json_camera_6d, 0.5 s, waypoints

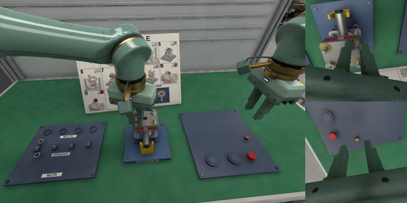R 294 26 406, 0 75 66, -8 -66 74, 30. L -49 56 413, 0 75 66, -97 -17 19, 17. Base. Camera 431, 0 -75 -67
{"right": {"position": [0.294, 0.026, 0.406], "rotation": [-0.997, 0.055, -0.063, -0.083, -0.663, 0.744], "gripper": 0.030}, "left": {"position": [-0.049, 0.056, 0.413], "rotation": [-0.251, 0.642, -0.725, -0.968, -0.169, 0.186], "gripper": 0.017}, "base": [0.000, 0.000, 0.000]}

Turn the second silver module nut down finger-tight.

{"right": {"position": [0.294, 0.026, 0.406], "rotation": [-0.996, 0.055, -0.065, -0.085, -0.663, 0.744], "gripper": 0.030}, "left": {"position": [-0.049, 0.055, 0.412], "rotation": [-0.261, 0.637, -0.725, -0.965, -0.175, 0.193], "gripper": 0.027}, "base": [0.000, 0.000, 0.000]}
